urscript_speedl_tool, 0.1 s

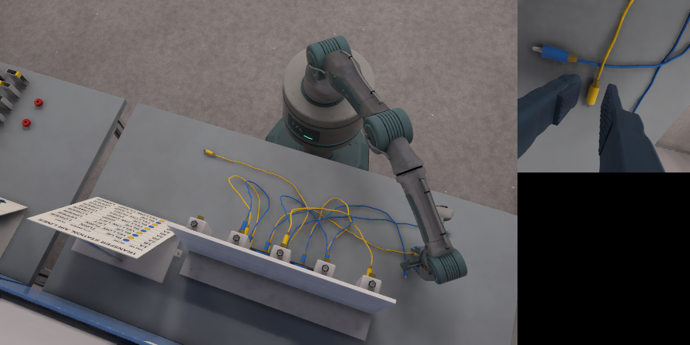R 417 1390 289, 1 94 34, 4 -34 94, 26. Base. Camera 1437, -4 93 37, 100 5 0

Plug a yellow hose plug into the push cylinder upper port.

speedl(in_tool([0.002, -0.008, 0.071, 0.00, 0.00, 0.00]), a=5)
rq_move(217)
set_base([0.000, 0.000, 0.00])
